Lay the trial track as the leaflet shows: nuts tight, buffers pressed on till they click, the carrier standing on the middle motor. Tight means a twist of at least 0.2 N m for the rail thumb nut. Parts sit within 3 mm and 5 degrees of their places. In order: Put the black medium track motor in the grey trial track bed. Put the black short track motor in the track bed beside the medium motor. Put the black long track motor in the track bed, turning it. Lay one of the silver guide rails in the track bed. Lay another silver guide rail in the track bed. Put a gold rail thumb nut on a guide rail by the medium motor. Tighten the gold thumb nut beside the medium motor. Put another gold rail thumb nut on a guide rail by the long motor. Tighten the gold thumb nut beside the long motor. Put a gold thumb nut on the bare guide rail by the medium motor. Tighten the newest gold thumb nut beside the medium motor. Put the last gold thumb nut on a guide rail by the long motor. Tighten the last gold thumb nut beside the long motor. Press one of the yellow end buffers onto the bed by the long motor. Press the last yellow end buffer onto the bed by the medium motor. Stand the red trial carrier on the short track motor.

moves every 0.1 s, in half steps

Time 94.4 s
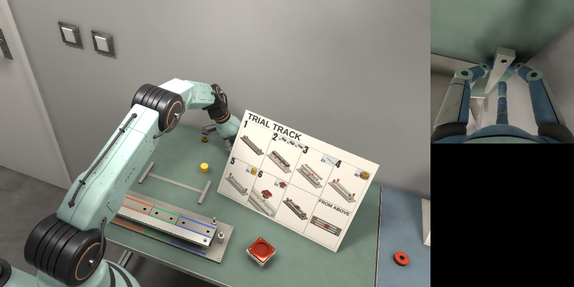C546 R536748489550586497547475585035t500473650i516509650m474516647e472651423

R491490504
R489490504
R486490503
R486492503
hold
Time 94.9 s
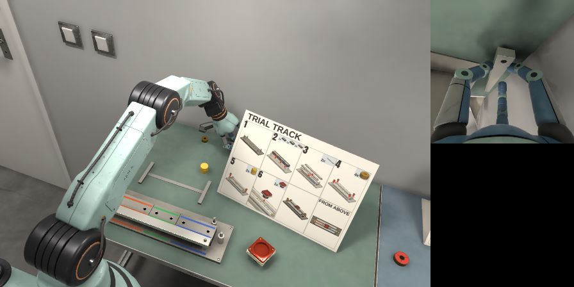C546 R533746490550586498547475585034t500474650i516509650m474516647e470649423

hold
hold
Rt500517496
hold
hold
Rt500510497i495489496
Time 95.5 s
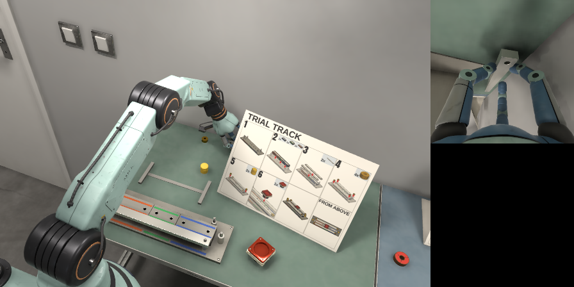C546 R533746490550586497547475585033t500480650i517514650m474516647e470649423

Rt500508498i494487496
hold
hold
hold
hold
R496498500
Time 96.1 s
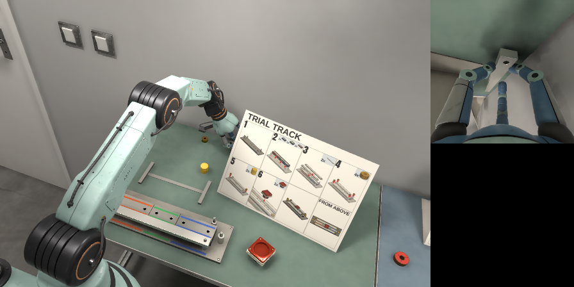C546 R533746490550586497547475585033t500478651i516513650m474516647e470649423

R492498501500498500500
R486496501
R480494499500496500500
R476494499
R471494498500496500500
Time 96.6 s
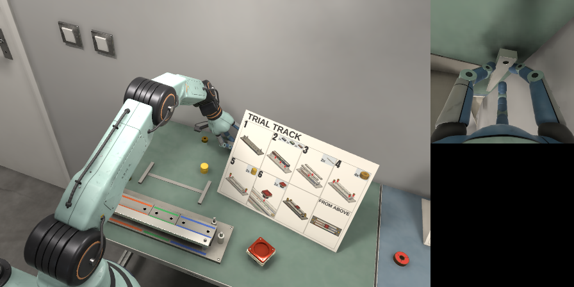C546 R528745490550586499545475586033t500478651i516512650m474516647e468646422

R468494500500496500500
R466492500500496500500
R466494500500496500500
R466494500500496500500
R466496500500494500500
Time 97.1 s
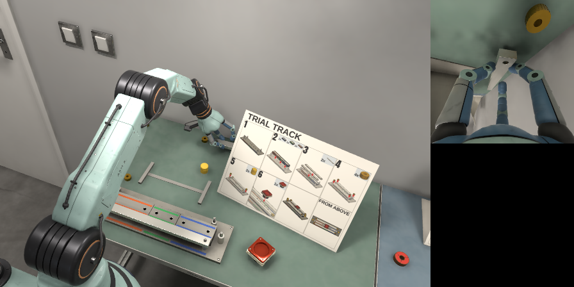C546 R519743490551586501542475587033t500478651i517512650m474516647e463640422

R465500499
R465500499499496503500
R466498500499496503500
R470498499500496500500
R470498499500496500500
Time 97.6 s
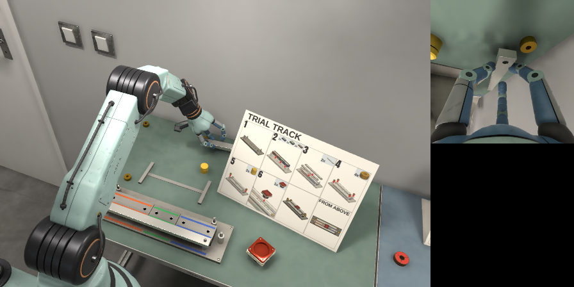C546 R510743490550586503538475589033t500478651i517512650m474516647e459637422

R472498500500496500500
R477498501
R487498501500498500500
hold
hold
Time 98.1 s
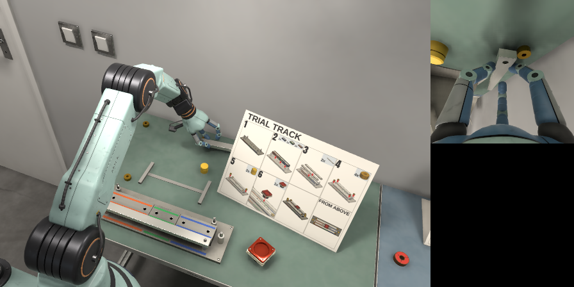C546 R507743490550586504537475589033t500478651i517512650m474516647e456635422

R494500502
R488500502
R482498503
R480498504
R474498506
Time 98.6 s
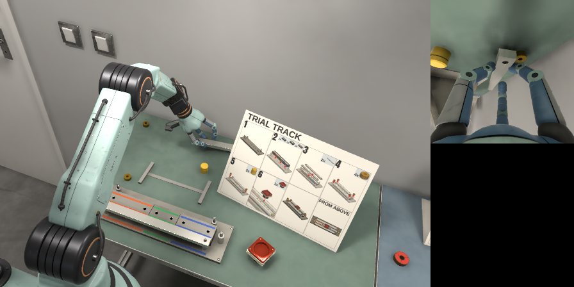C546 R503743491550586504537475589033t500478651i517512650m474516647e454635422

R469498508
R465496509
R465498509
R463500510
R461502509
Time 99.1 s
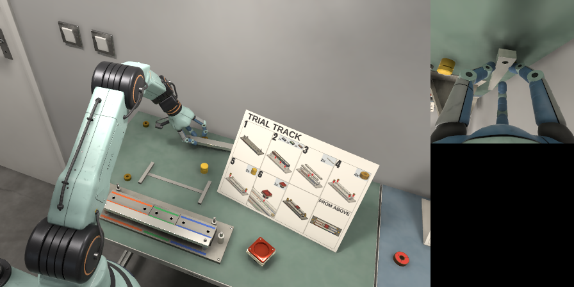C546 R493743493550586504537475590033t500478651i517512650m474516647e450635423

R461502509500502500500
R461504509
R462506508
R462508508
R466508507
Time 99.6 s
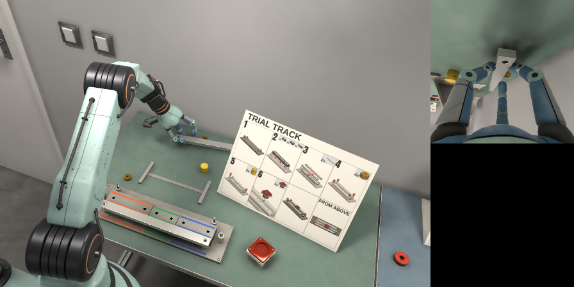C546 R483745495550586503538475589033t500478651i517512650m474516647e444637425

R466508507
R471508507
R474508506
R480508504
R486506503
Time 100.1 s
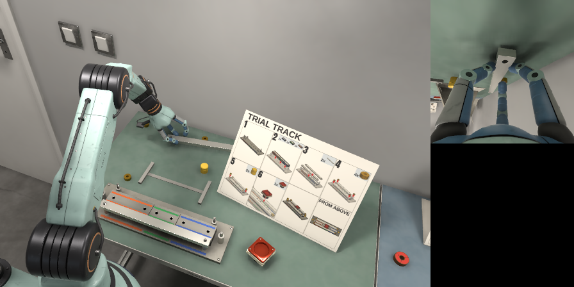C546 R476747497550586503538475589033t500478651i517512650m474516647e440639426

R493506503
R496504501
R499504498
hold
R500502500
hold
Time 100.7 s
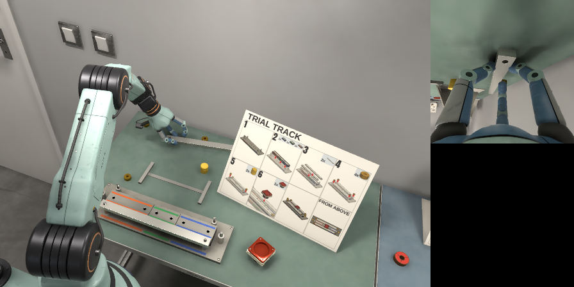C546 R475748497550586503538475589033t500478651i517512650m474516647e440640427

R500502500
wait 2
R496500500
R493498498
R489496498
R484496498
R479494495500498500500
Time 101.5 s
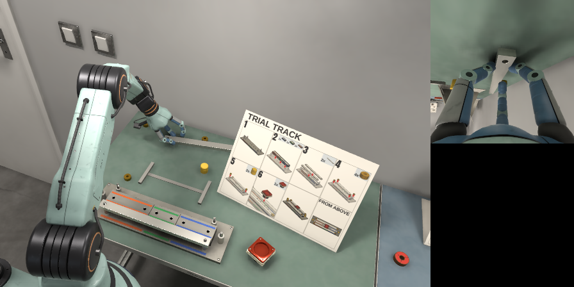C546 R473748496550586503538475589033t500478651i517512650m474516647e439639427

R476494494
R474496495500498500500
R474500495
R474500495
R474500495500498500500
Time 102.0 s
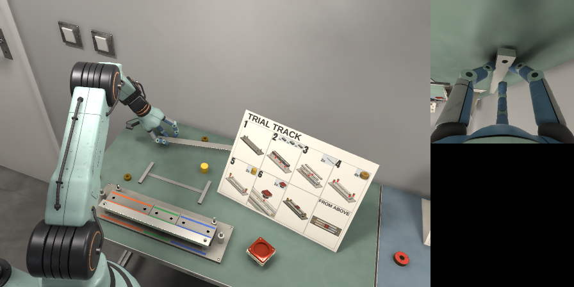C546 R466748495550586504536475590033t500478651i517512650m474516647e435637426

R478502493
R483502494
R486502497
R491502499
R496500500
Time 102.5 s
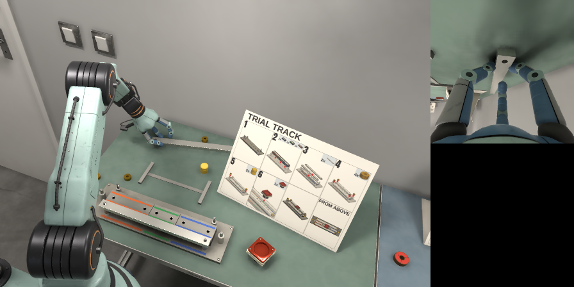C546 R462748494550586505535475590033t500478651i517512650m474516647e433637426

hold
R499500498498498501500
hold
R500500500
Rt500507498i495493497
Rt500502499i498497499
Rt500499500i501501500m499501500
Rt500497500i503501500m497502500
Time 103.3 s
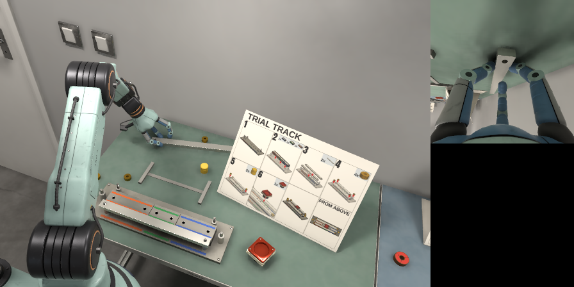C546 R462748494550586504535475591034t500477651i518513650m473516647e433637426

R500502500t500495499i505502499m495503500
Rt500487496i515507497m486508500
Rt500485496i511505497m490505500
Rt500489496i507503498m496502500
Rt500496497i501499499m503498500
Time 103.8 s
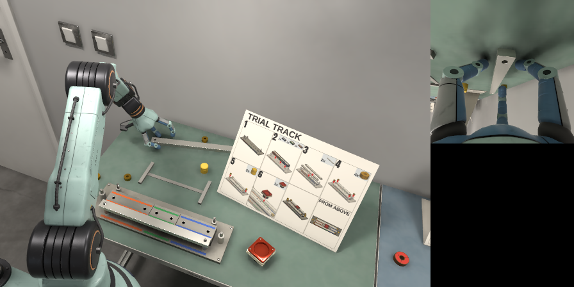C546 R462748494550587504535475591061t500463647i530518647m462522647e433637426

Rt500501498m507496500
Rt500504500i499499499m508495499
Rt500505501
Ri499500500m504498500
Rm502499500
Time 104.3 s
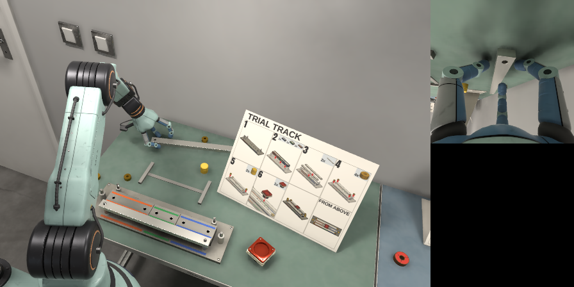C546 R462749494550587504535475591051t500467646i529516646m471517646e433637426

hold
hold
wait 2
R500492500t500491500i507504500m493504500
R500482500
R504468500501500502500
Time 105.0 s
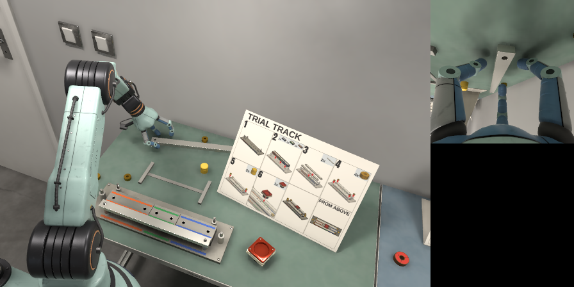C546 R462746494550587505534475591063t500460646i534520647m466520647e433636425

R511460500498498505500
R525468497496494512500
R537480496495490519500
R547492495493488522500
R554498494493488522500
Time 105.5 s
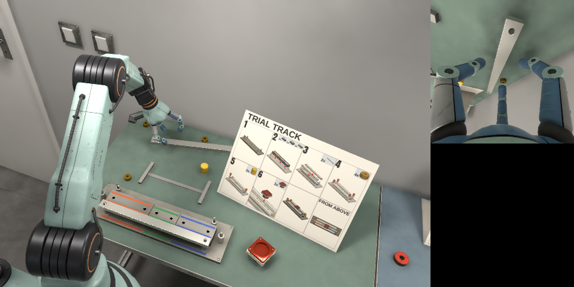C546 R471740493536593504530484594066t500459646i535521647m465521646e440630421

R551504493493488522500
R549506494493488522500
R550504496495488521500
R554504494496486523500
R551502493496486523500
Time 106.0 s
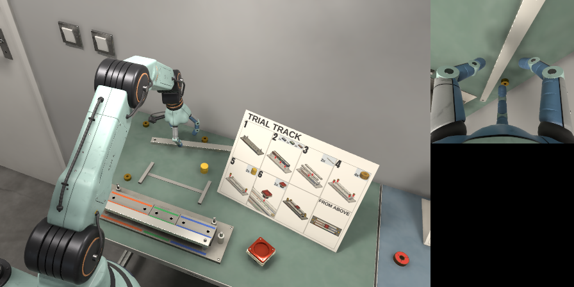C546 R484741491516599502521494598066t500459646i535521647m465521646e453631420

R551502493495486521500
R551502493497488520500
R549504494497488520500
R539502496499492513500
R525502497
